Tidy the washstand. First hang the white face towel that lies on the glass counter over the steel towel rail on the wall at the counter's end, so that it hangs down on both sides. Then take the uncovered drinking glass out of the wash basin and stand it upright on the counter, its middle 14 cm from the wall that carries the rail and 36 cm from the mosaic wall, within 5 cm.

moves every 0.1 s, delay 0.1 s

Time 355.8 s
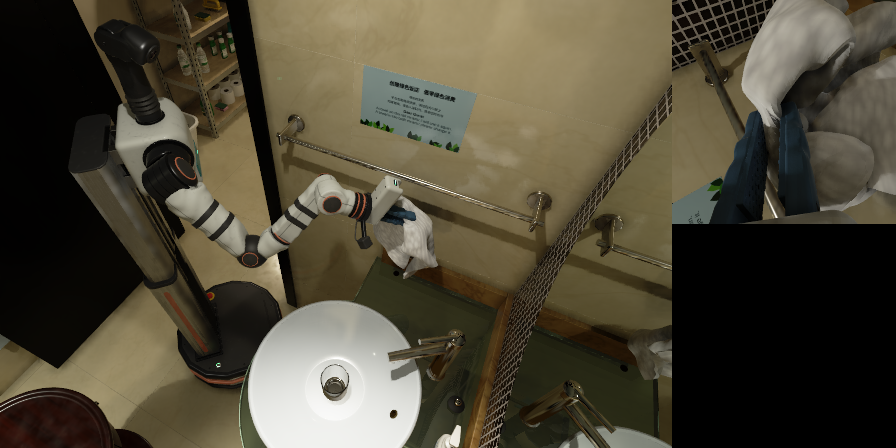C551 R547682401591542501458591500014e445700396

R523513489499506498500
R522512489499506498500
R517509491499504498500
R512506493499503498500
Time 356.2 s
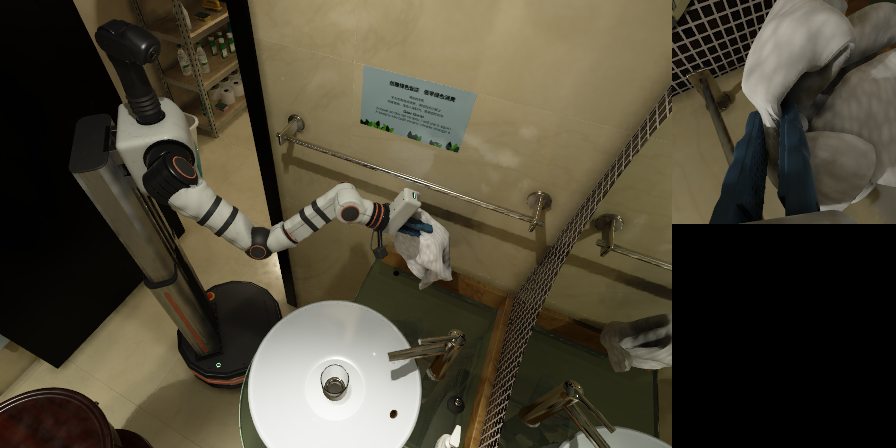C551 R558688396591542494458591503014e449698401

R505502497
R500499500
hold
hold
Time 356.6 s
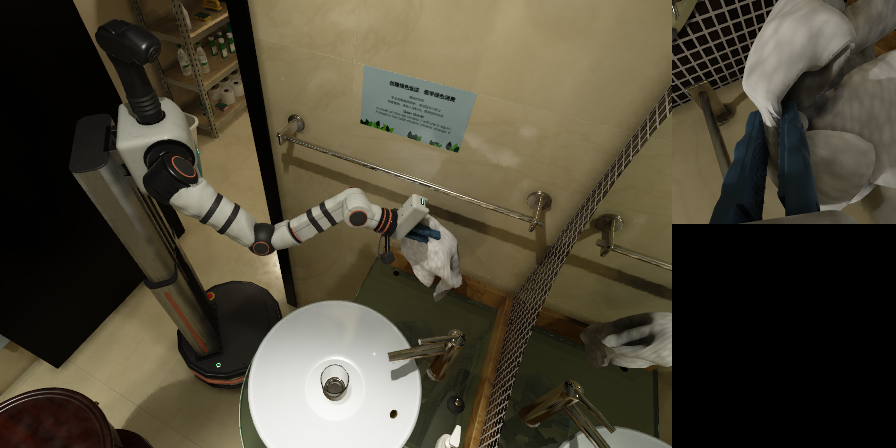C551 R560690395591541492459591503014e450697402

hold
hold
R498498501
R498497501
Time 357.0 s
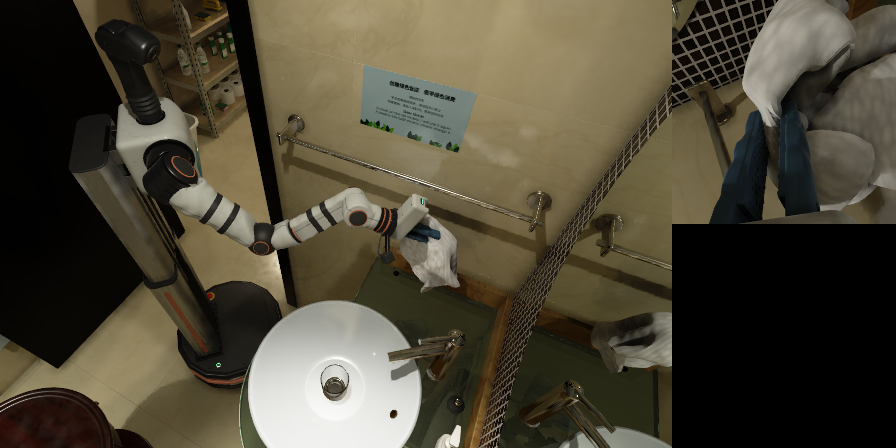C551 R560690395591541492459591503014e450697402

hold
R498498501
hold
hold
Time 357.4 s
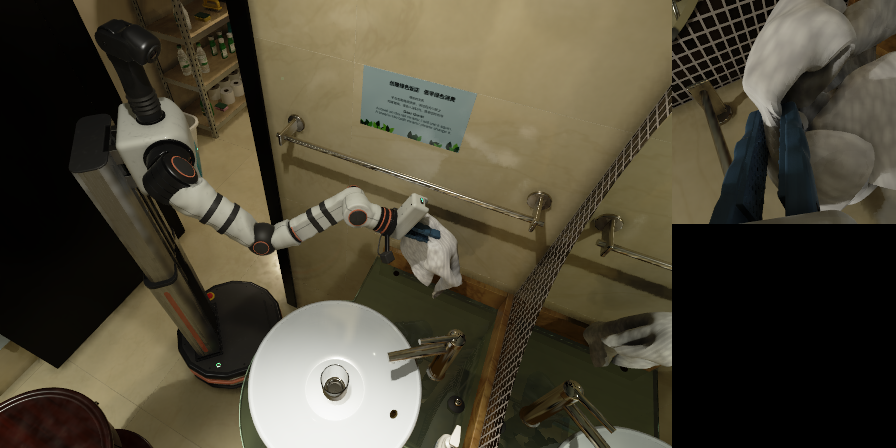C551 R560689395591541492459591503014e450697402

hold
hold
hold
R498499501
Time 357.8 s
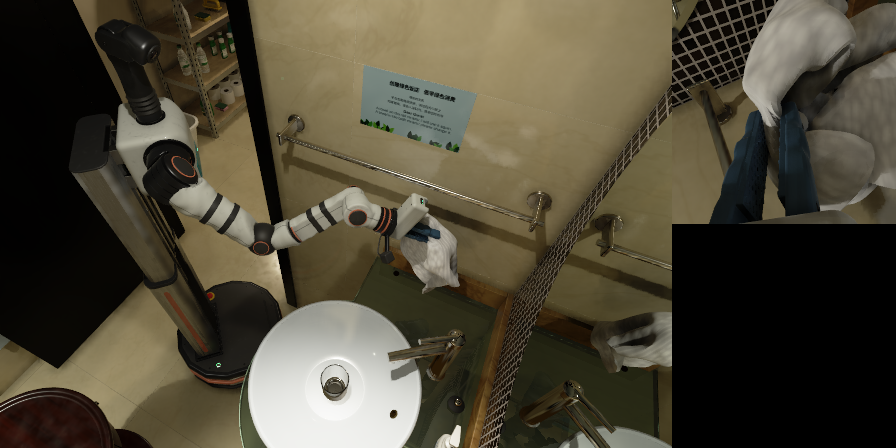C551 R560689395591541492459591503014e450697402

R498503501e500505500
R499510501e500512500
R499517501e500518500
R499521500e499521499
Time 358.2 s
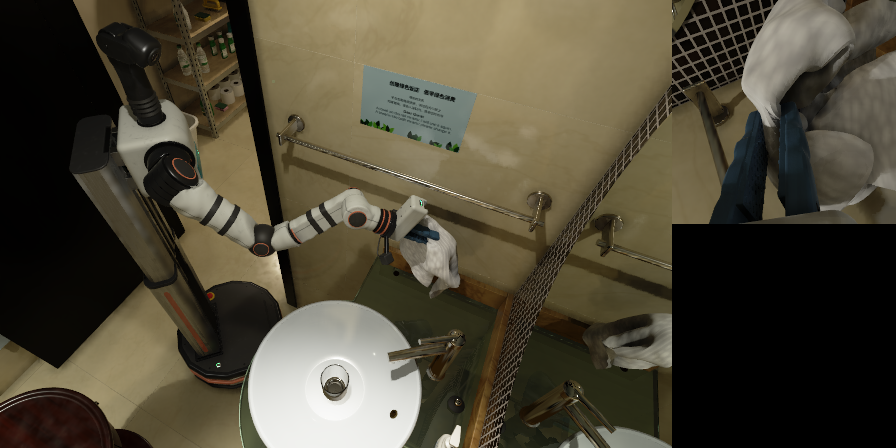C551 R560693395591541492459591503014e450702402

R498524500e498523499
R498521501e499522499
R498520501e499521500
R498517501e500520500
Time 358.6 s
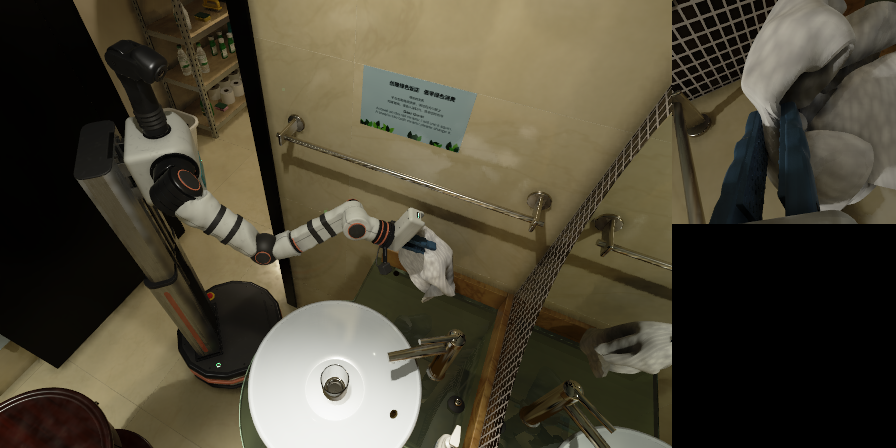C551 R560703395591541492459591503014e449711402

R498519501e500521499
R499519501e500521499
R499519500e500521500
R499520500e500521499
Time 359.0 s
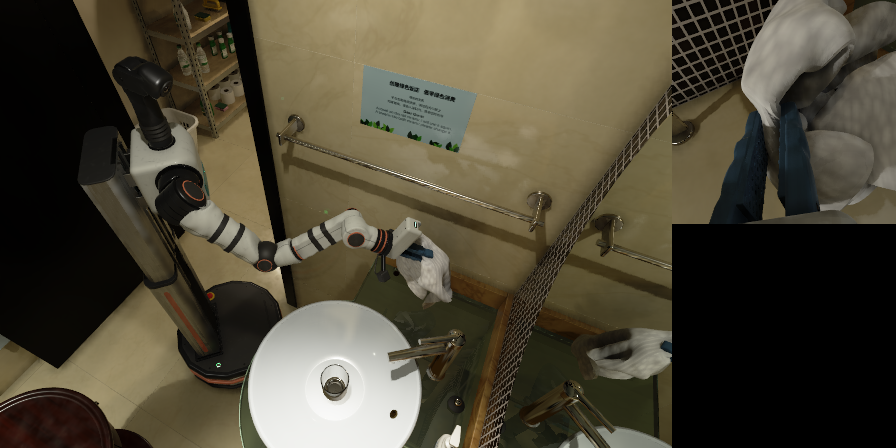C551 R560713395591541492459591503014e449721402

R498519501e499521499
R498518501e499520500
R498517501e500519500
R499514501e501518500
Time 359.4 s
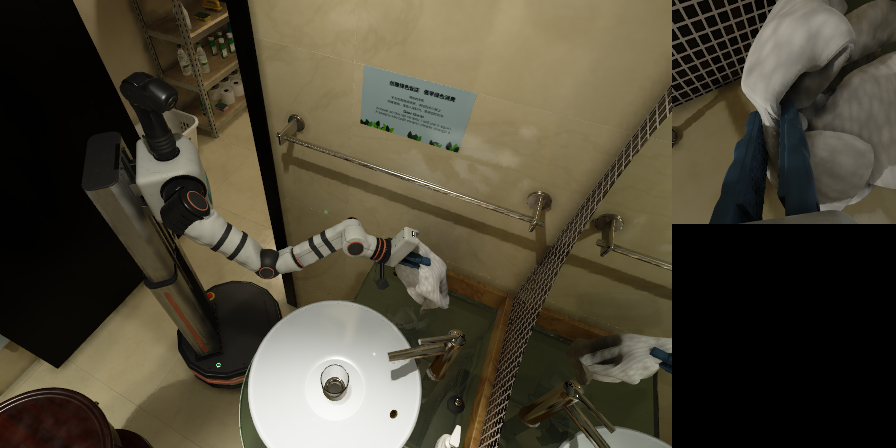C551 R560722395591541492459591503014e449729402

R499509501e502516500
hold
hold
hold
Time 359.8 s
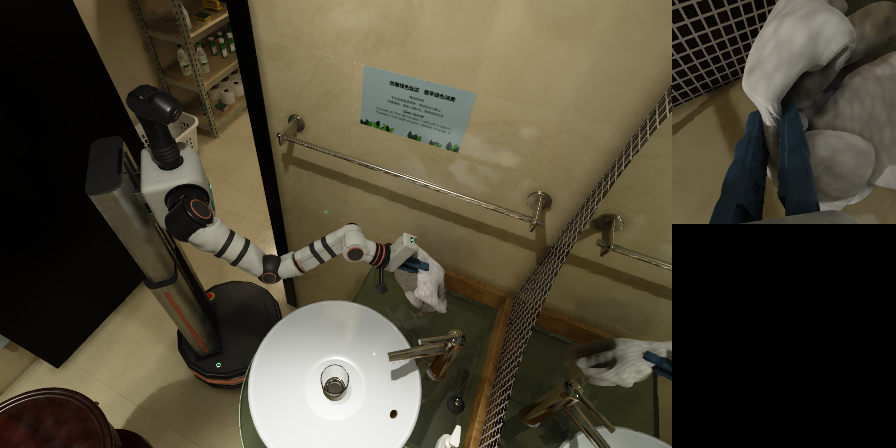C551 R560725395591541492459591503014e450733402

hold
hold
hold
hold
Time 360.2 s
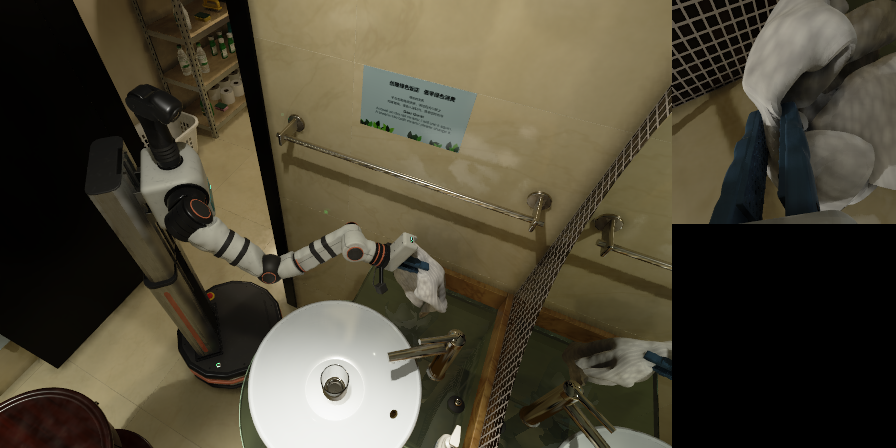C551 R560725395591541492459591503014e450733402

hold
hold
hold
hold
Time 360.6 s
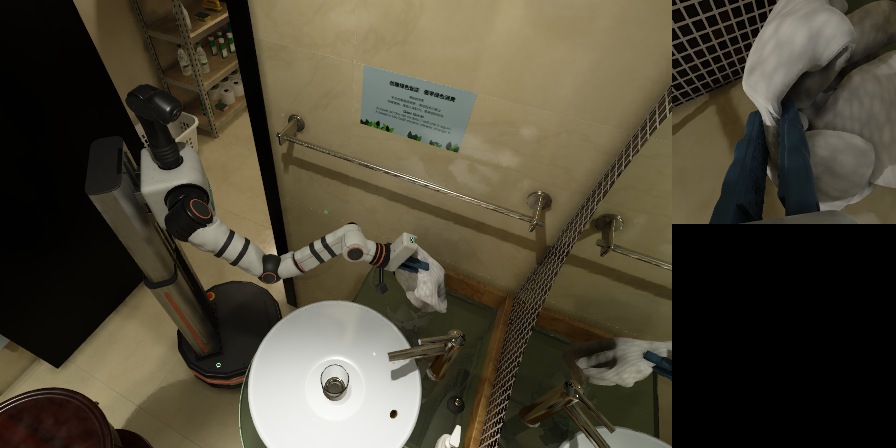C551 R560725395591541492459591503014e450733402

hold
hold
R493510507500503499500
R488521514500505499500
